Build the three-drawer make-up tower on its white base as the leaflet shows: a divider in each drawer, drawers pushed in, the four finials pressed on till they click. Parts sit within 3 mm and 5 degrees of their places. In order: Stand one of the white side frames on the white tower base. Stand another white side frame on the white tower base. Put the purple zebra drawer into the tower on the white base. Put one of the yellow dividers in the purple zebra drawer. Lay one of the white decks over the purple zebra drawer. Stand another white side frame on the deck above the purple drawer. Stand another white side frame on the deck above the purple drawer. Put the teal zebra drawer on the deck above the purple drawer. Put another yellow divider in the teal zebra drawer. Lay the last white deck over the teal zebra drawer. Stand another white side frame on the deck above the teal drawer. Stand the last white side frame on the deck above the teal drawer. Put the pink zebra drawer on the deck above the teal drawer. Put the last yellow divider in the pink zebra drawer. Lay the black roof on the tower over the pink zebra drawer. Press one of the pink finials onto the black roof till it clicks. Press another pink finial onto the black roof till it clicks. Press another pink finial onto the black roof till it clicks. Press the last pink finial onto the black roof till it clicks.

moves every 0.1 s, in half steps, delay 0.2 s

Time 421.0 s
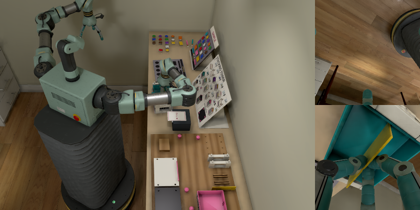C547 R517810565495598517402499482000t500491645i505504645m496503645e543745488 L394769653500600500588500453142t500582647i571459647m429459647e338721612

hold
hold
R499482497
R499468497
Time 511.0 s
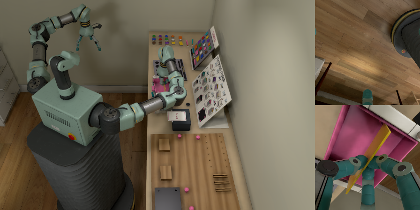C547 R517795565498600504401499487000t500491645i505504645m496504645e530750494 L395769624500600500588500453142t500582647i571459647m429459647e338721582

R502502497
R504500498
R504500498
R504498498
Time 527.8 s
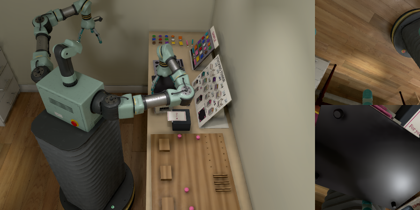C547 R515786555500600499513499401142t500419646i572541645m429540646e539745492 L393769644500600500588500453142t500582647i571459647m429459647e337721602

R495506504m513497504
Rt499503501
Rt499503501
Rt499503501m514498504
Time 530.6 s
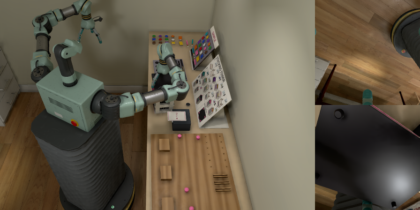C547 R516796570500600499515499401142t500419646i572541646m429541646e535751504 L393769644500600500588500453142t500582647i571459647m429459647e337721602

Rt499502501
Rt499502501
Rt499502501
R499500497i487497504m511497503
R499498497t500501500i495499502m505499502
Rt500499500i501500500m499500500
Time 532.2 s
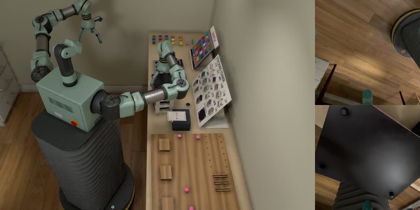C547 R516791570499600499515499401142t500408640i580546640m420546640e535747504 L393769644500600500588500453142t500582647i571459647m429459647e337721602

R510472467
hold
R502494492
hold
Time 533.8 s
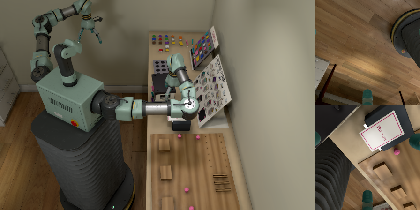C547 R531786529500600500550499414125t500424647i558534646m441534647e543742461 L393769644500600500588500453142t500582647i571459647m429459647e337720603

R530592404500472500500t500508500i489493500m510494500
R528598410500474500500t500508500i489494500m510494500
R525600415500476500500t500509500i489494500m511494500
R522606430500480500500t500509500i489494500m511494500
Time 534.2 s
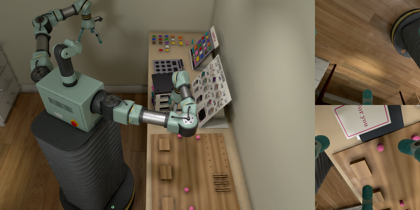C547 R537799510500600500566500425098t500437647i546526646m453527647e540745440 L393769644500600500588500453142t500582647i571459647m429459647e337721603

R516608447500484500500t500510500i490494500m511494500
R509596468t500510500i490494500m510494500
R503576486t500511500i491494500m511494500
R499544497t500512500i496498500m505497500
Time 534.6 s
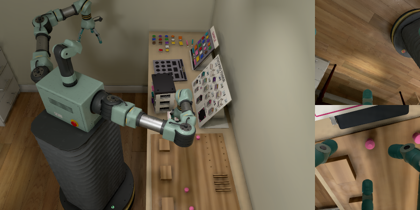C547 R542818497500600500576500435072t500448647i533520646m465520647e536746428 L393769644500600500588500453142t500582647i571459647m429459647e337721603

Rt500512500i496498500m505497500
Rt500512500
R497496498t500501500
Rt500503499i493496498m507496498
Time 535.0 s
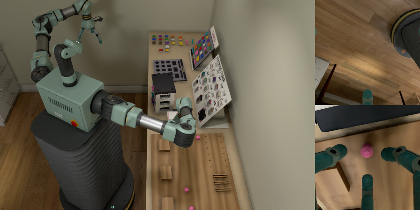C547 R543829496500600500577500436050t500462647i526515646m474515647e536747429 L394769644500600500588500453142t500582647i571459647m429459647e337721603

Rt500502500i500499500m501500500
Rt500506499i496498499m504498499
Rt500503500i503502501m497502501
R498506499i499500500m500499500
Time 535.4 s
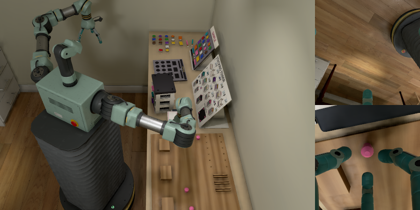C547 R542828495500600500577500436039t500467646i521512646m479512646e536747429 L394769644500600500588500453142t500582647i571459647m429459647e337721603

R497522498t500502501i503501501m497501501
R497534498
R498534499
R498530499i501501500m499501500
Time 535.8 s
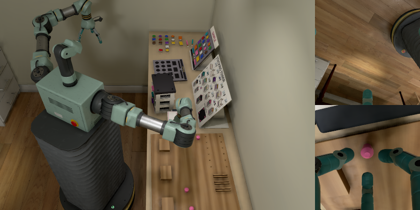C547 R542830495500600500577500436038t500471646i522513646m477513646e536747429 L394769644500600500588500453142t500582647i571459647m429459647e337721603

R498528499
R497522498
R497512498
hold
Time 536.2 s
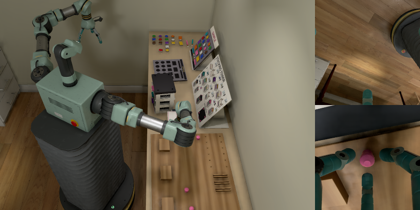C547 R542836495500600500577500436040t500472647i524514647m476514647e537749431 L394769644500600500588500453142t500582647i571459647m429459647e337721603

hold
hold
Rt500509500i493496500m508496500
Rt500513500i490494500m511494500
Rt500512500i490494500m511494500
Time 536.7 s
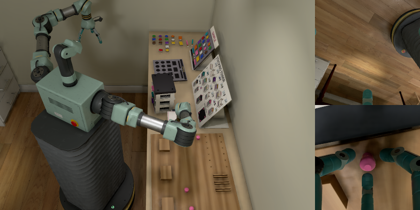C547 R542838495500600500577500436040t500472647i524514646m476514647e537750431 L394769644500600500588500453142t500582647i571459647m429459647e337721603

Ri495497500m505497500
Rt500502499i499499499
Rt500510494i488493493m513492492
R498492499t500518490i478488486m522487485
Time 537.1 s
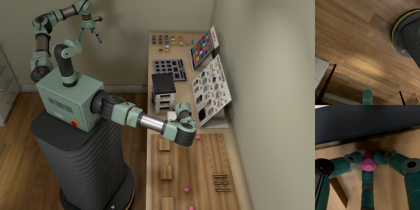C547 R542838495500600500577500436020t500484648i516509647m484509648e537750431 L394769644500600500588500453142t500582647i571459647m429459647e337721603

R498482499t500519490i477487486m524486484
R498466499t500520489i475486484m525485483
R498452499t500521488i474485482m527484481
R498432499
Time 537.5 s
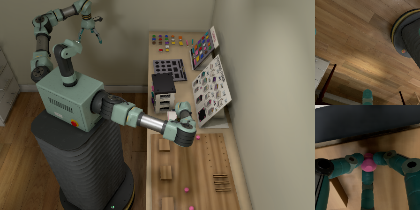C547 R542837495500600500577500436016t500486646i515509646m486508646e537749431 L394769644500600500588500453142t500582647i571459647m429459647e337721603

R498412499
R497406505
R491414516
R486436529m526485482
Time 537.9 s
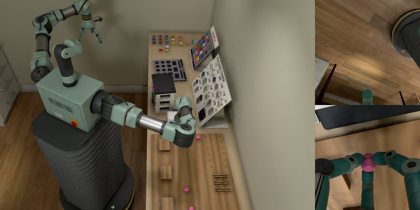C547 R542824495500600500577500436016t500486646i515509646m486508646e536747428 L394769644500600500588500453142t500582647i571459647m429459647e337721603

R483460538
R486480536
R492492523
hold
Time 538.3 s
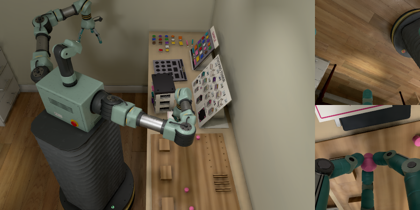C547 R540814500500600500577500436016t500486646i515509646m486508646e536746430 L393769644500600500588500453142t500582647i571459647m429459647e337721603

hold
hold
R495480518
R491462541
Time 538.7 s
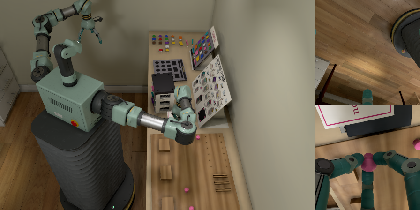C547 R540814502500600500577500436016t500486646i515509646m486508646e537747432 L394769644500600500588500453142t500582647i571459647m429459647e337721603

R485440570
R482426589500498500500e528498592
R479416601
R480410604500498500500
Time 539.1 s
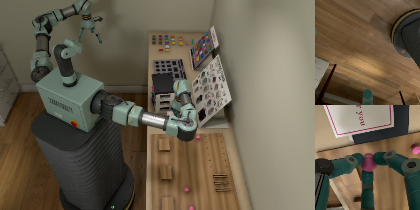C547 R539807510500600500577500436016t500486646i515509646m486508646e539748438 L394769644500600500588500453142t500582647i571459647m429459647e337721603

R479410605500498500500
R478414607
R477426613500498500500
R475440620501496498500
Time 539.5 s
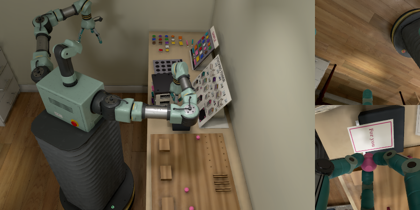C547 R535792529500600500578500437016t500486646i515509646m486508646e543745457 L394769644500600500588500453142t500582647i571459647m429459647e337721603

R474458626
R474474630
R473486632500498500500
R476492631500496500500
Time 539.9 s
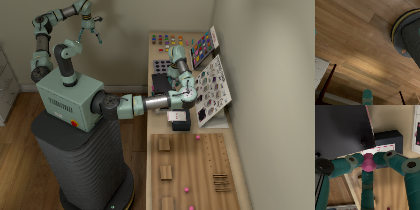C547 R531783551500600500579500438016t500486646i515509646m486508646e542739479 L393769644500600500588500453142t500582647i571459647m429459647e337721603

R476496627
R478500619
R481510593503498499500
R487520564
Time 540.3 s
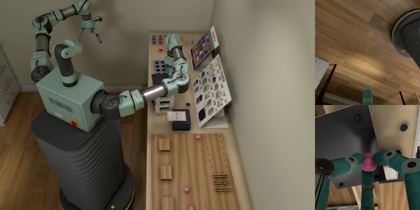C547 R527782574499600499580500440016t500486646i515509646m486508646e535736503 L393769644500600500588500453142t500582647i571459647m429459647e337721602

R494518531
Rt500520489i475486483m526486482
R500500500
hold
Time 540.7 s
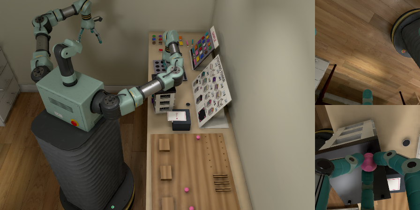C547 R525785586500600499580500440016t500486646i515509646m486508646e528736515 L393769644500600500588500453142t500582647i571459647m429459647e337721602

hold
R499506497498500499500
R499514497497498501500
R500518496
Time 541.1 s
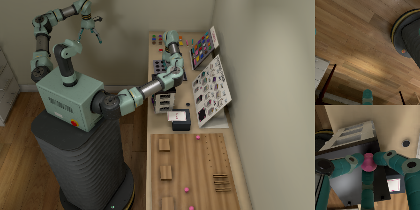C547 R525785586500600500580500440016t500486646i515509646m486508646e528737515 L393769644500600500588500453142t500582647i571459647m429459647e337721602

R500514496
R500510496
R499508497
R498506496
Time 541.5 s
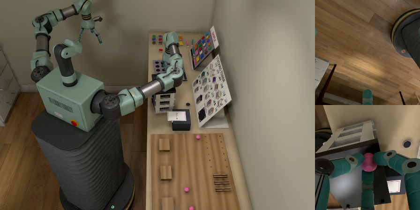C547 R525788586499600499581500441016t500486646i515509646m486508646e528738516 L393769644500600500588500453142t500582647i571459647m429459647e337721602

hold
hold
R499498497
hold
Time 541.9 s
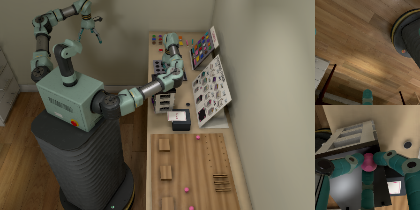C547 R525789585499600499581500441016t500486646i515509646m486508646e528739516 L393769644500600500588500453142t500582647i571459647m429459647e337721602

Rt500519489m527487482
R499502497
R499508497
R499512497
R499512497
hold
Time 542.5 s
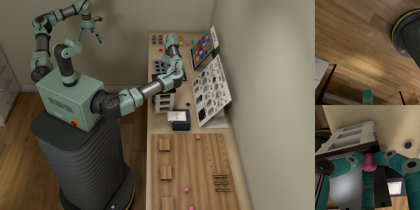C547 R525790586499600499581500441016t500486646i515509646m486509646e528739516 L393769644500600500588500453142t500582647i571459647m429459647e337721602

R499510497500500500500t500520489i474485482m527486481
R499506497
R499500497
R499494497
R499488497
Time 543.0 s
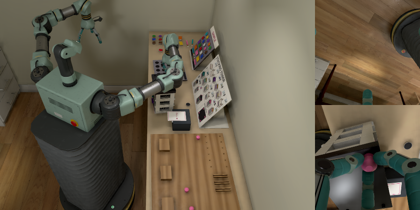C547 R525790586500600499581500441016t500486646i515509646m486509646e528740516 L393769644500600500588500453142t500582647i571459647m429459647e337721603

Ri473485482
hold
hold
hold
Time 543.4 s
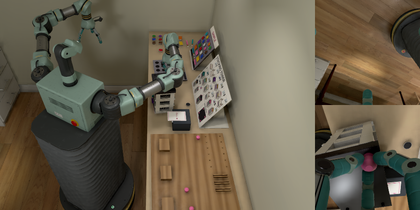C547 R525789586500600499581500441016t500486646i515509646m486509646e528739516 L393769644500600500588500453142t500582647i571459647m429459647e337721602

hold
R499496497
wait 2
R499494495
Re496506507
hold
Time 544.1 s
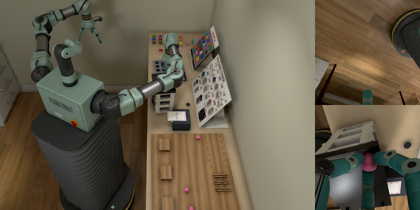C547 R525789586500600499581500441016t500486646i515509646m486509646e528739516 L393769644500600500588500453142t500582647i571459647m429459647e337721602

R499498497t500519489i474486482
hold
hold
R499502497t500520489i473486482
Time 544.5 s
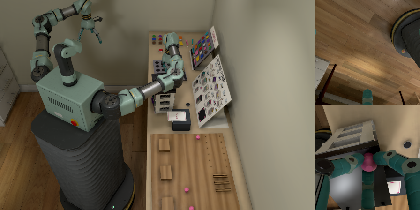C547 R525789585500600499581500441016t500486646i515509646m486509646e528739515 L393769644500600500588500453142t500582647i571459647m429459647e337720603

R499506497
R499506497
R499504497
hold
hold
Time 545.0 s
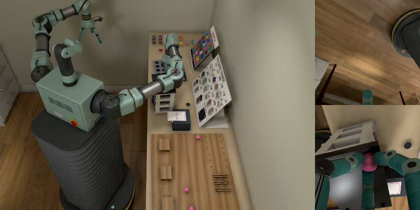C547 R525790585500600499581500441016t500486646i515509646m486509646e528740515 L393769644500600500588500453142t500582647i571459647m429459647e337720603

hold
Rt500515492i479489487m521489487
R498498496t500505498i492496497m508496497
R498496496t500499500i501500500m499500500
R499494497t500498500i502501500m498501500
R500490496t500497500i502501500m497501500
R499482497t500496500i503502500m497502500
R500468496t500489500i508505500m492505500
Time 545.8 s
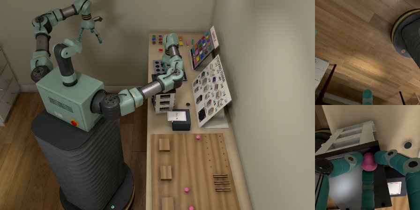C547 R525790585500600499581500441020t500484646i517510646m485509647e528740516 L393769644500600500588500453142t500582647i571459647m429459647e337720603

R501458494i506504500m493504500
R507450479
R516452461
R532466433501502498500
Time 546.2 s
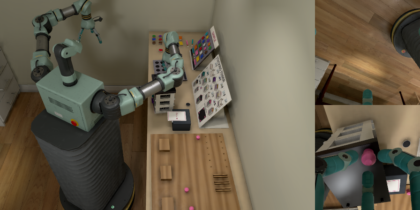C547 R525786585500600499581500441035t500475646i523513646m479513646e528737515 L393769644500600500588500453142t500582647i571459647m429459647e337720603

R543488409
R553504392500502500500
R555512384500502500500e544524399
R556514382e538524393
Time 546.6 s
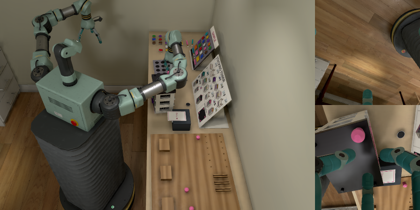C547 R530780576500600499580499440039t500472646i524514646m476514647e533734506 L393769644500600500588500453142t500582647i571459647m429459647e337720603

R554514381500502500500
R553518383499502502500
R552526385499504502500
R553538387
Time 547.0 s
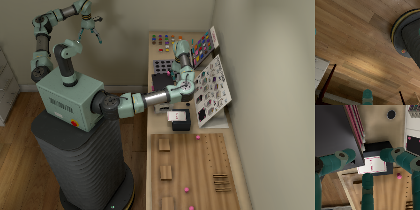C547 R540782556500600500580500439040t500472646i524514646m476514647e541737486 L393769644500600500588500453142t500582647i571459647m429459647e337721602

R552546389500502500500
R550554393500502500500
R548560396
R547562398500502500500
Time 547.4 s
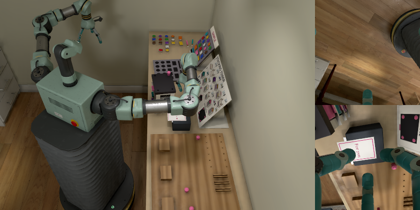C547 R549789536500600500579500438040t500472646i524514646m476514647e543741466 L393769644500600500588500453142t500582647i571459647m429459647e337721602

R547562398
R547562398501502498500
R547562398
R546564400500502500500
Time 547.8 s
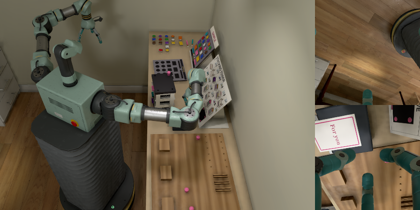C547 R558800518500600500578500437040t500472646i524514646m476514647e542745449 L394769644500600500588500453142t500582647i571459647m429459647e337721603

R544566403500502500500
R536576421
R525584445501502498500
R512580470
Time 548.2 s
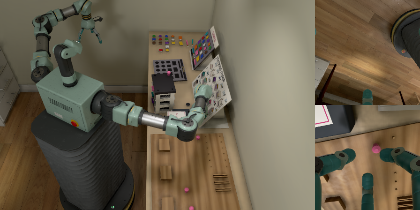C547 R567812500500600500577500436040t500472646i524514646m476514647e538746435 L394769644500600500588500453142t500582647i571459647m429459647e337721603

R502566488
R498538496
hold
R497500501
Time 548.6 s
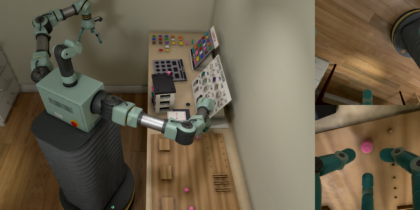C547 R571826493500600500577500436040t500472646i524514646m476514647e537748433 L394769644500600500588500453142t500582647i571459647m429459647e337721603

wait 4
R497496501
R496496502
hold
hold
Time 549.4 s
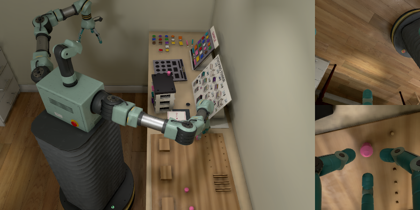C547 R571829493500600500577500436040t500472646i524514646m476514647e538749433 L394769644500600500588500453142t500582647i571459647m429459647e337721603

hold
R497514498498500499500
R497528498
R497536498
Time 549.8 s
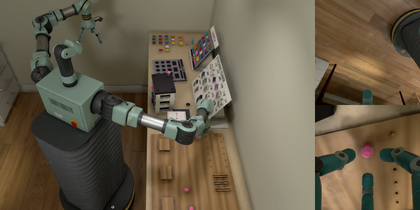C547 R571829493500600501577500436040t500472646i524514646m476514647e538749433 L394769644500600500588500453142t500582647i571459647m429459647e337721603

R497532498
R497528498500500500500
R497524498
R498516499
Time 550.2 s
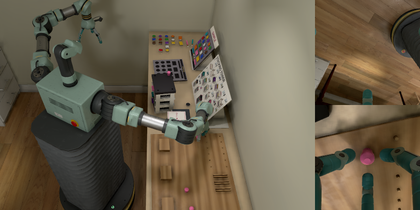C547 R570835493500600500577500436040t500472646i524514646m476514647e538750435 L394769644500600500588500453142t500582647i571459647m429459647e337721603

hold
hold
hold
Rt500504500i497498500m503498500
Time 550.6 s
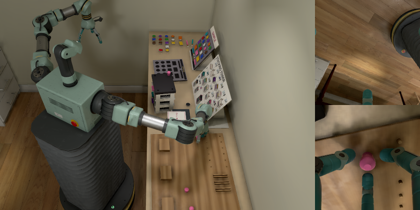C547 R570838493500600500577500436040t500472646i524514646m476514647e538751436 L394769644500600500588500453142t500582647i571459647m429459647e337721603

Rt500511500i490494500m510494500
Rt500511500m510494500
Rm507496500
Rt500508497i490494495m511493495
Rt500517491i478487486m522487486
R497494501t500526484i469482475m531482475
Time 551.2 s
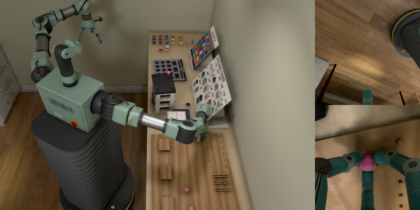C547 R570838493500600500577500436020t500482647i516510647m485509647e538751436 L394769644500600500588500453142t500582647i571459647m429459647e337721603

R497486501t500524485i471483478m529483477
R497474501t500519490i477486485m523487484
R498458499t500519489i476486483m524487483
R497442498i475485483
